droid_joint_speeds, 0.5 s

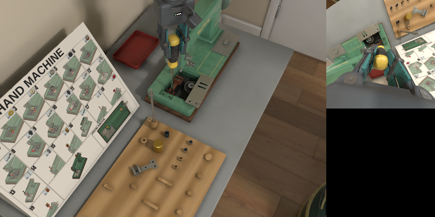R joints 108 17 78 69 109 90 -75, 890 10 234, 0 1 -100, 81 58 0, 28. Torso joints 530. Base. Camera 727 605 840, 17 -54 -82, -96 -29 -1

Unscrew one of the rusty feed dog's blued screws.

[0.09, -0.02, -0.16, 0.00, 0.14, -0.09, 1.74, 1.00, 0.000, 0.000, 0.000, 0.000]
